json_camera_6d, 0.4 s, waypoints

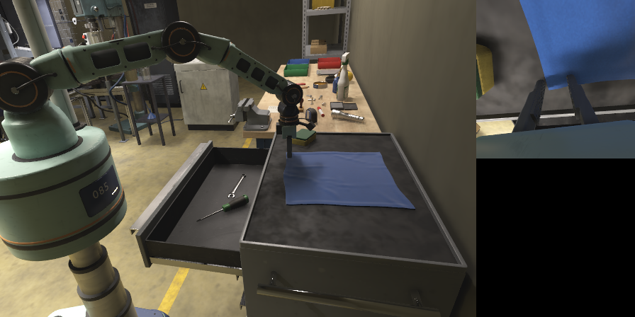R 188 -12 1070, 9 89 45, -15 46 -88, 35. Camera 1452, -8 -89 -46
{"arm": {"position": [0.188, -0.012, 1.070], "rotation": [0.985, -0.013, -0.172, -0.147, 0.461, -0.875], "gripper": 0.035}}

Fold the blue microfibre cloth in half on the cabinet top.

{"arm": {"position": [0.189, -0.005, 1.074], "rotation": [0.986, -0.008, -0.169, -0.146, 0.465, -0.873], "gripper": 0.000}}
